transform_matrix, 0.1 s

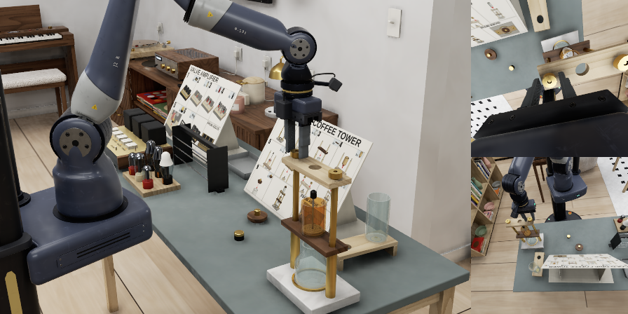R 400 -309 320, -1 -2 -100, -22 -98 2, 38. Base. Camera -497 -1098 762, 63 69 -36, 73 -68 -2
matrix: 0.976 -0.217 -0.007 0.400 -0.217 -0.976 -0.015 -0.309 -0.003 0.016 -1.000 0.320; gripper: 0.038
base: 0.000 0.000 0.000

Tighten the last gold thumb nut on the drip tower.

matrix: 0.976 -0.218 -0.007 0.400 -0.218 -0.976 -0.015 -0.309 -0.003 0.016 -1.000 0.320; gripper: 0.034
